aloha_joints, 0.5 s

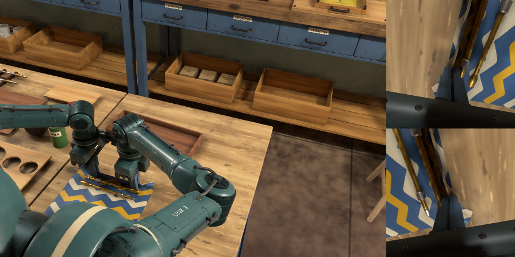R joints 66 18 -81 82 65 -87 -28, 493 -51 18, 5 0 -100, 100 0 5, 2. L joints 69 23 -84 85 68 -85 -28, 493 78 19, 5 0 -100, -100 0 -5, 2. Torso joints 385. Base. Camera -148 -415 816, 74 23 -63, 33 -94 4
[1.198, 0.400, -1.464, 1.477, 1.193, -1.476, -0.496, 0.02, 1.160, 0.319, -1.411, 1.428, 1.142, -1.515, -0.485, 0.02, 0.385, 0.000, 0.000, 0.000]

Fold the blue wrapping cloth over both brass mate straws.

[1.196, 0.436, -1.472, 1.567, 1.135, -1.459, -0.437, 0.00, 1.160, 0.350, -1.419, 1.516, 1.088, -1.505, -0.427, 0.03, 0.385, 0.000, 0.000, 0.000]
